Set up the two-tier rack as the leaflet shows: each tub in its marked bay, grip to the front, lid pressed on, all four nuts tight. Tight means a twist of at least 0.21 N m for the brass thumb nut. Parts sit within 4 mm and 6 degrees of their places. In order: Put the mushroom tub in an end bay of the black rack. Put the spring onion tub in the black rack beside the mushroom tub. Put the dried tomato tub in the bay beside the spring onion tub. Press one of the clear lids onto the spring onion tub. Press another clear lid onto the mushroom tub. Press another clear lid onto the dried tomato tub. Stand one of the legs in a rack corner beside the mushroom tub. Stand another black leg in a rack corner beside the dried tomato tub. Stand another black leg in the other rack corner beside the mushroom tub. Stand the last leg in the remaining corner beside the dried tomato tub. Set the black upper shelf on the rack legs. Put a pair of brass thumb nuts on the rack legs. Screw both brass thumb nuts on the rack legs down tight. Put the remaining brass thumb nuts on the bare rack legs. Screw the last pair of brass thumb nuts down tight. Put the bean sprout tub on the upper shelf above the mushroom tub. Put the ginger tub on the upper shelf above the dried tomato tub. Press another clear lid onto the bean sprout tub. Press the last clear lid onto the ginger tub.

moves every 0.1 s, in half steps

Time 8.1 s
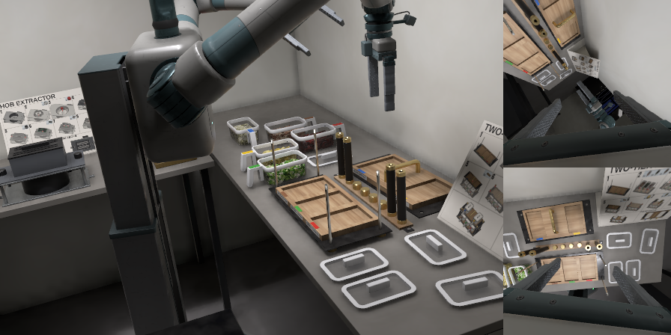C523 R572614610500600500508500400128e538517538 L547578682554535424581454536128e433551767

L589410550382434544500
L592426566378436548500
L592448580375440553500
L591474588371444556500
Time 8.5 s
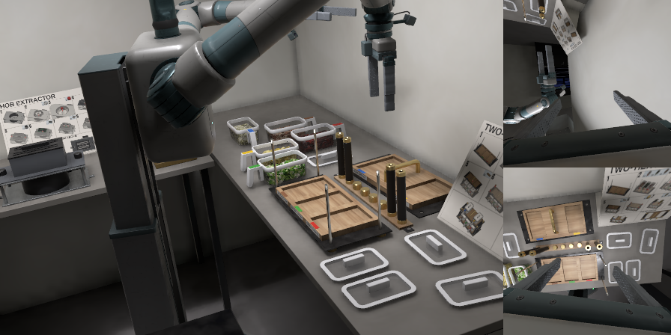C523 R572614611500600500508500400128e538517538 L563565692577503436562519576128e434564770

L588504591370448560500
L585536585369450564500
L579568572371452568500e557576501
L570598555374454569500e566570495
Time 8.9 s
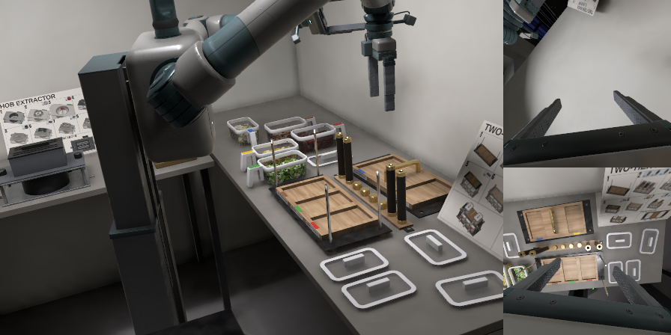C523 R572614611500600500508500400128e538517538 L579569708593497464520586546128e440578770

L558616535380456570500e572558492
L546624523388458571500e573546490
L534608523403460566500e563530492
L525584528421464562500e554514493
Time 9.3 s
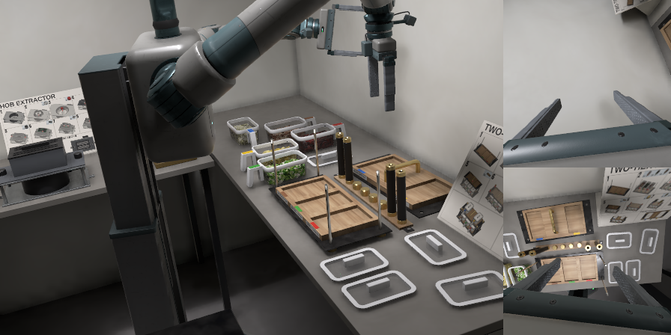C523 R572614610500600500508500400128e538517538 L588589714597520483477595480128e451586769

L515562528434468555500e546504495
L506550521440474552500e543500493
L497542509443476550500e541498493
L491538497446478551500e543494493
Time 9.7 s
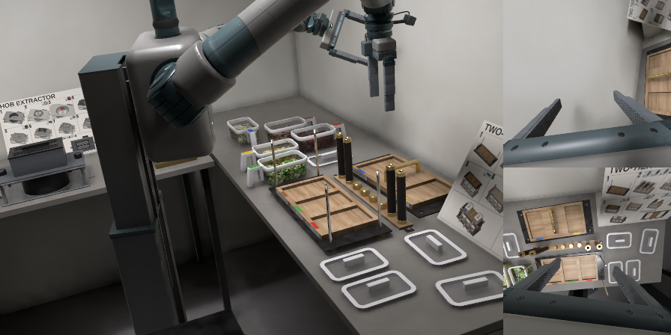C523 R572614610500600500508500400128e538517538 L591599718589544486457569442128e458586768

L488540488446476555500e555492489
L488548488451472561500e568488485
L489554492458466564500e576488481
L487552496468462562500e583488476
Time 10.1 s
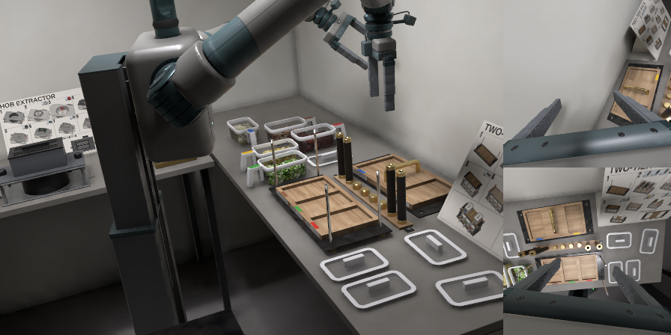C523 R572614610500600500508500400128e538517538 L589608717572568482451531419128e467584766

L481542495475462561500e583482474
L474532492481462560500e581478473
L468518491487464557500e576474471
L462506492493466554500e574468470
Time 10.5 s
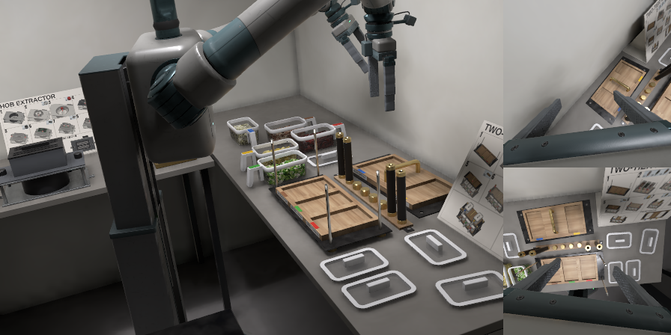C523 R572614610500600500508500400128e538517538 L586615717548587485465504406128e480580762

L459496495496468549500e563464474
Re505506505 L454492502499470545500e551464475
Re504506501 L451488508502472538500e538464482
L449484512505474534500e526466486
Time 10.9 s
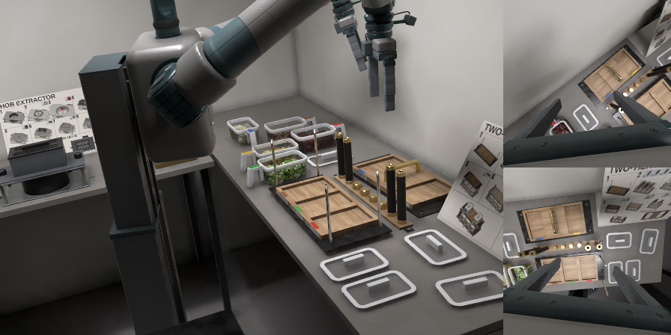C523 R572614610500600500508500400128e538517538 L579614717525596490483495402128e488574758

L450482514507476529500e518468489
L452482514506480525500e518470489
L458482513506482523500e511474492
L461482510505484519500e511476492
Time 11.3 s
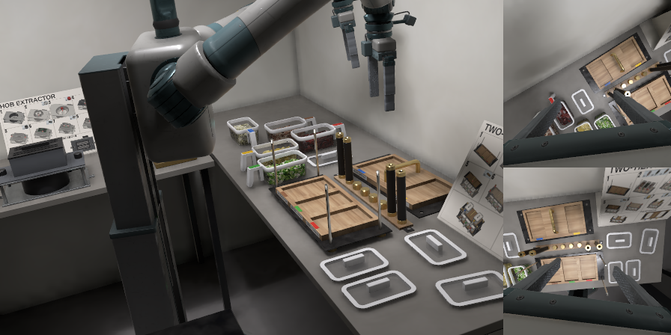C523 R572614610500600500508500400128e538517538 L571612720510599496497496400128e490569757

L467484509505486517500e511480492
L473486506504490513500e511482492
L479488506504492510500
L485490505503494508500
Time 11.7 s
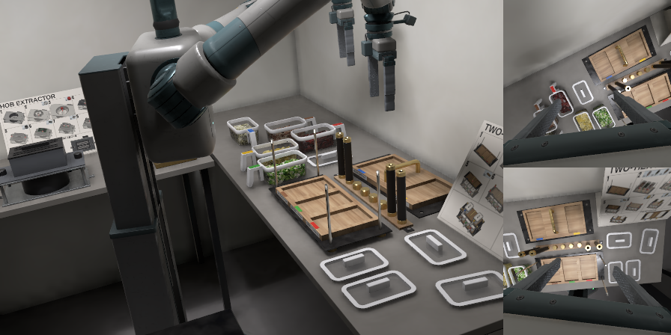C523 R572614610500600500508500400128e538517538 L566610721502600499503499400128e490565756

hold
hold
hold
L497498496
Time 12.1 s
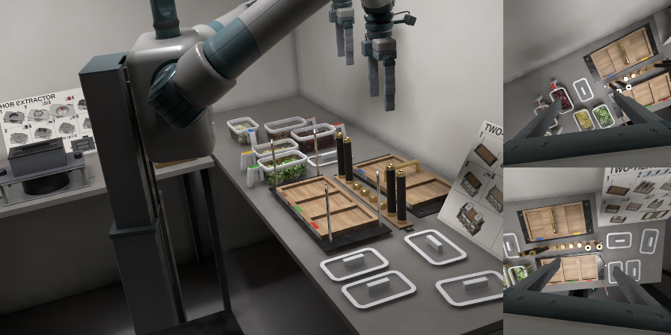C523 R572614610500600500508500400128e538517538 L565609722500600500506500400128e491565756

hold
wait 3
L495496495
L495494495
hold
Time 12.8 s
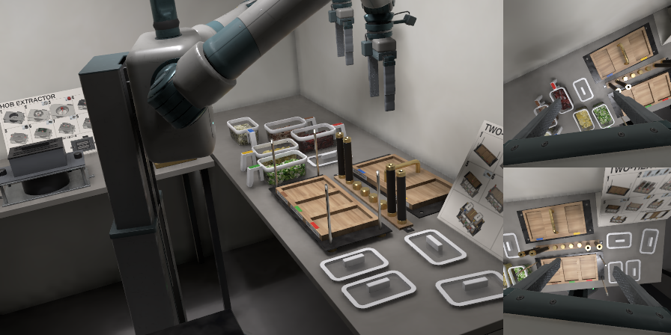C523 R572614610500600500508500400128e538517538 L565609722500600500505500400128e491565756

hold
hold
hold
B500506506
B500518518
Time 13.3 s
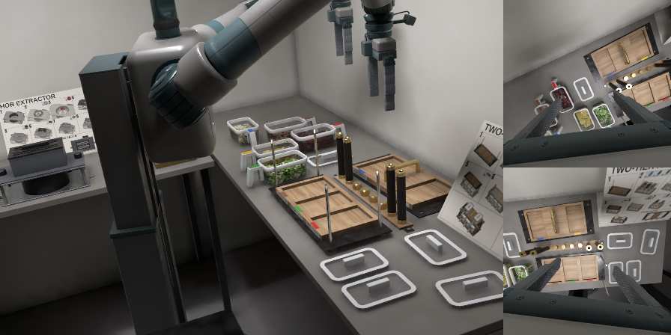C523 R572614613500600500509500400128e538517539 L563608724500600500507500400128e490565757

B499532531
B498544542
B497552550
B497554552
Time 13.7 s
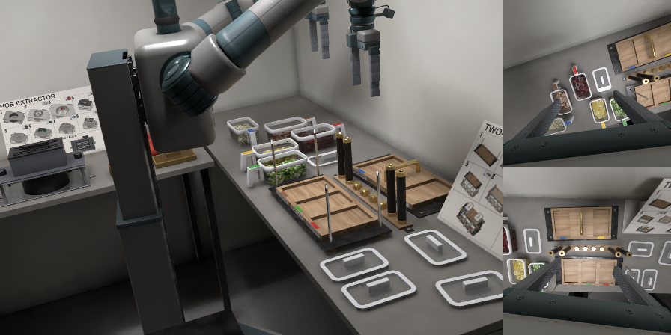C523 R566614652500600500522500402128e542517569 L544609761499600500519500402128e469565780

B497549548
B498541540
B498528529
B499514514
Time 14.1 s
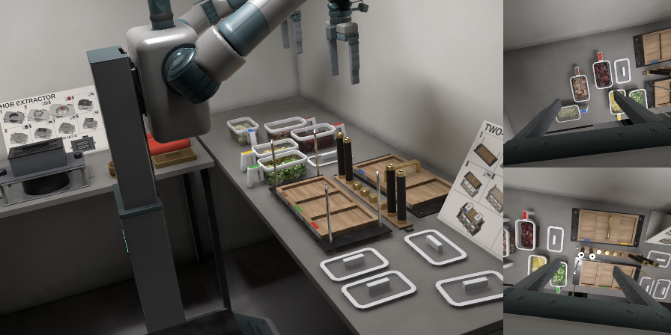C523 R557614682500600499532499405128e542517600 L524609788500600499529499404128e445565802

hold
hold
hold
hold
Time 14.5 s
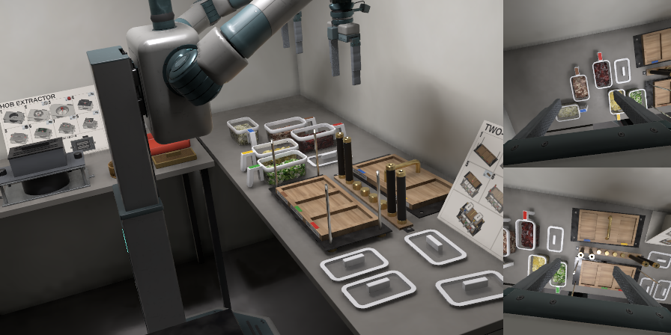C523 R559614680500600500532500405128e542517601 L525608786500600500529500404128e444565802

hold
hold
hold
hold
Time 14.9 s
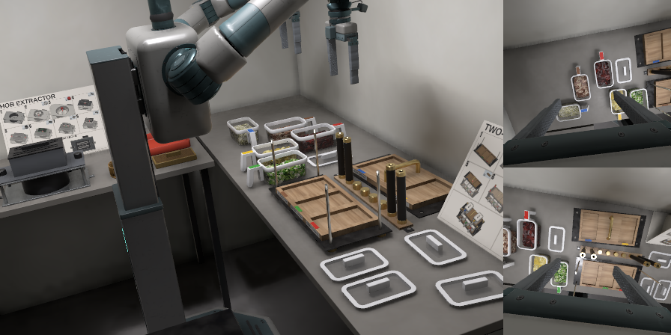C523 R558614681500600500532500405128e542517602 L524609788500600500530500405128e443565803

hold
hold
hold
hold
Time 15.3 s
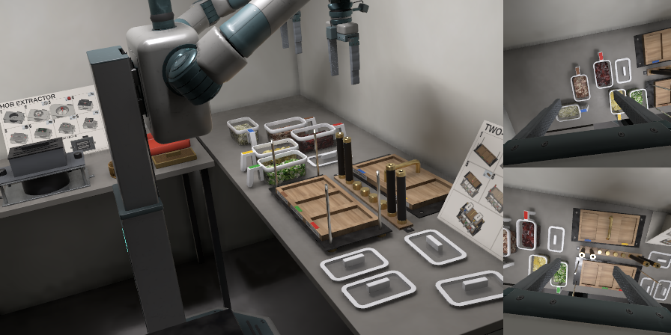C523 R558614681500600500532500405128e542517602 L524608787500600500529500404128e444565803

R501512484500504500494 L502516502500500500495
R508528464500510500480 L509540507500500500483
R516552437500516500500 L517576517
R523568419500522500485 L525602526500500500488
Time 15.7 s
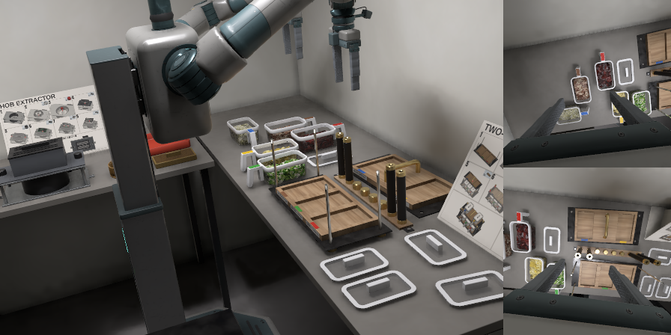C523 R560620675500600500526500403095e544518599 L526617789499600499530500404099e444567803

R527582404500526500500e537550427 L527622530
R526588400500528500485e547576413 L527628530502500500488
R526594396500530500500e546584409 L525632530
R526592398500530500486e540590408 L524634533502500498488
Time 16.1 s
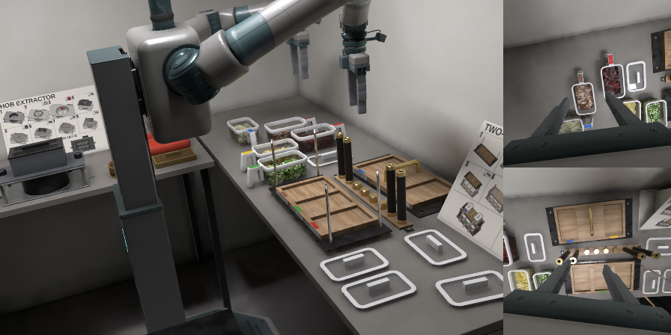C523 R564635658500600500509500400065e550528585 L531639795499600500529500404075e446576802

R526590400500530500500e533594407 L522636533
R523584405500526500494e528596408 L522636533502500498488
R521570420500522498500e517572430 L523632531
R516554437500516498500e509546454 L525626528502500498495
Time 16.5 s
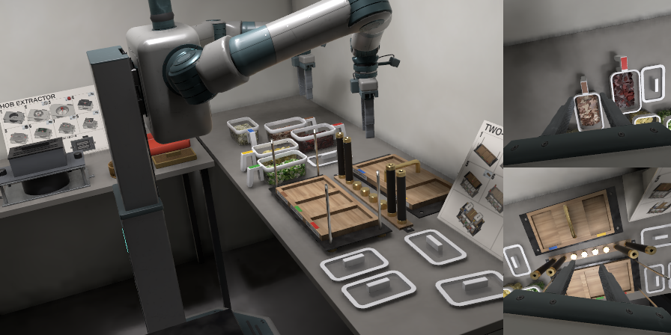C523 R569649643500600500494500400058e555543569 L535662801499600500529500404058e450585801

R510530462500510498500 L520604523
L515578518
R499502494 L510544509
hold
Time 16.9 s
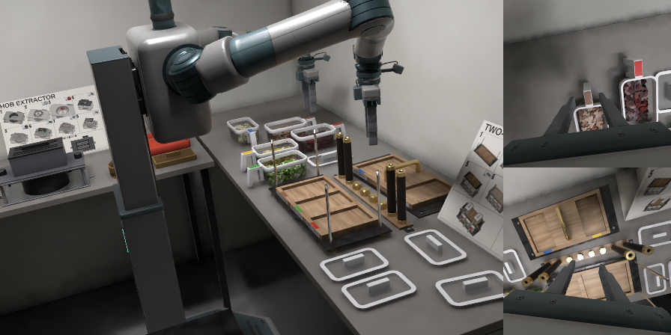C523 R570652640500600500491500400058e555545566 L538676804500600500530500404058e454592799

hold
hold
hold
hold
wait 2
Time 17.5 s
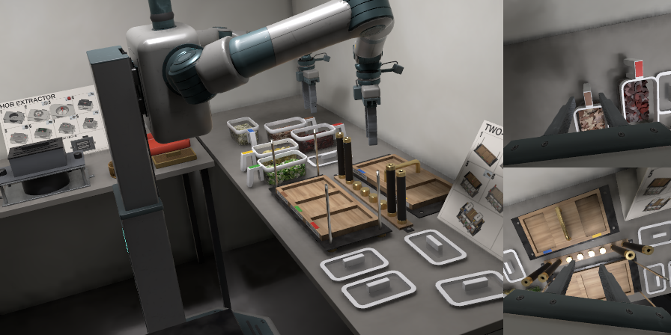C523 R570652640500600500491500400058e555545566 L538676804500600500530500404058e454592798

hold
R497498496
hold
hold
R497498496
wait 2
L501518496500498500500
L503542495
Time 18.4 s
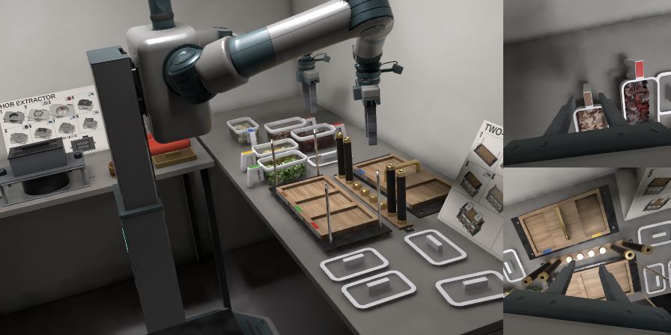C523 R569652640500600500491500400058e555545565 L538677804500600500530500405058e454592798

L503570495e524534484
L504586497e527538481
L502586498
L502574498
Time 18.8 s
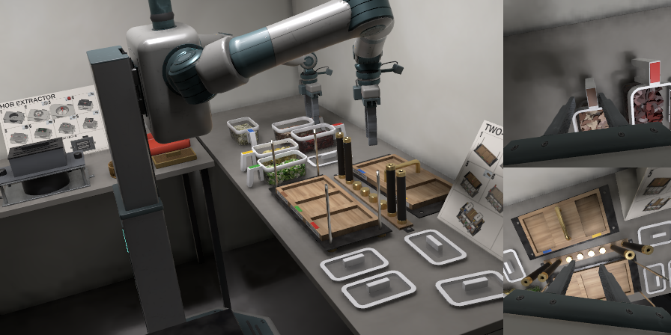C523 R570652640500600500491500400058e555545565 L539692803500600499530500405058e457598796

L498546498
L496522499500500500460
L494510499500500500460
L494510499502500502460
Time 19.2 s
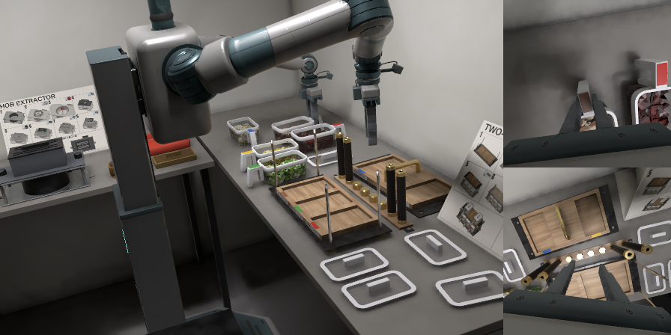C523 R569652639501600500491500400058e555545565 L540694803500600499531499405023e459601795

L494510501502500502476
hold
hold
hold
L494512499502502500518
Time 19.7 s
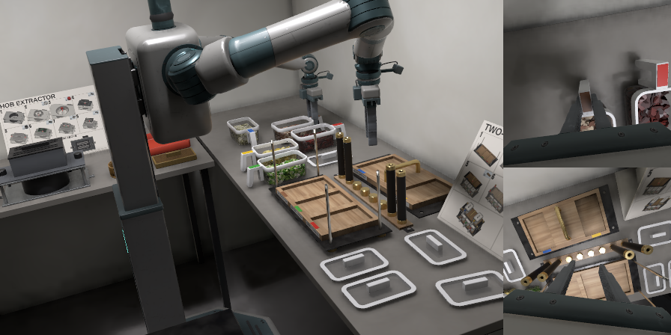C523 R569652639500600500491500400058e555545566 L540694803500600499532499405022e459601795

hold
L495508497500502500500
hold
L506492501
